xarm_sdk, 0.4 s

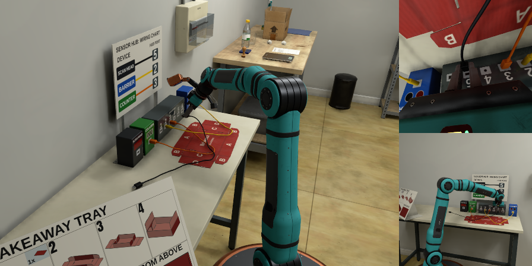R -85 -724 61, 26 -43 -86, 86 51 0, 16. Base. Camera 893 516 767, -58 -68 -45, -77 63 5
arm.set_servo_cartesian([-85.1, -724.4, 60.6, 179.9, 30.2, 120.8])
arm.set_gripper_position(123)
base.move(0.0, 0.0, 0.0)

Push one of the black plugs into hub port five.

arm.set_servo_cartesian([-78.1, -737.5, 59.1, 179.9, 34.2, 120.3])
arm.set_gripper_position(0)
base.move(0.1, -0.2, 0.0)
